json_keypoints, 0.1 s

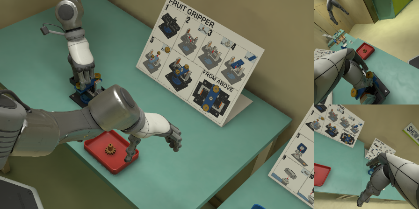R 472 -456 256, 0 0 -100, 100 0 0, 104, tips 9 -10 133, 25 112 135, 7 113 135, -11 113 131. L 447 -8 108, -1 0 -100, -6 100 0, 16, tips 15 -28 134, 16 -73 136, 7 -47 80, -11 -44 71. Base. Camera 93 -1075 1132, 38 60 -70, 89 -45 9
{"right": {"points": [472.0, -456.3, 376.3, 409.7, -456.1, 256.6, 533.4, -456.2, 256.1], "thumb": [8.8, -9.9, 133.1], "index": [24.9, 112.3, 134.9], "middle": [6.5, 112.7, 135.3], "ring": [-11.4, 113.1, 131.3]}, "left": {"points": [448.8, -8.3, 228.0, 446.3, 10.2, 108.1, 448.5, -26.1, 108.0], "thumb": [14.8, -27.6, 134.3], "index": [16.4, -73.4, 135.6], "middle": [6.7, -46.9, 79.8], "ring": [-10.7, -43.6, 71.1]}, "base": [0.0, 0.0, 0.000]}

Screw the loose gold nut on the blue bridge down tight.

{"right": {"points": [472.1, -457.8, 375.8, 409.7, -457.4, 256.1, 533.4, -457.4, 255.6]}, "left": {"points": [447.2, -7.2, 229.2, 438.9, 8.1, 109.1, 454.6, -24.8, 109.4], "thumb": [15.1, -28.4, 134.6], "index": [17.1, -72.5, 135.5], "middle": [6.2, -47.2, 79.4], "ring": [-10.7, -43.6, 70.5]}, "base": [0.0, 0.1, 0.001]}
